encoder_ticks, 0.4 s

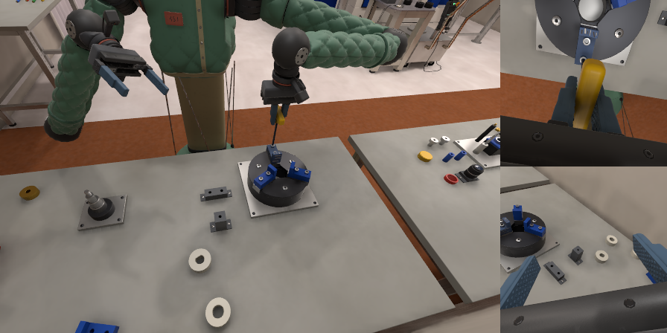R joints 34 30 -23 143 -136 78 -8, 619 -63 341, 67 65 -36, 74 -52 44, 110. L joints 73 63 -67 129 -92 101 69, 591 283 219, 0 0 -100, 7 -100 0, 17. Torso joints 680. Camera 1131 113 648, -64 12 -76, 11 99 6
2431,2385,1788,3674,504,2939,1952,110,2877,2763,1281,3519,1004,3193,2828,17,680

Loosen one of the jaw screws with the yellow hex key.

2431,2385,1788,3674,505,2939,1952,110,2871,2763,1289,3518,1005,3194,3397,0,680
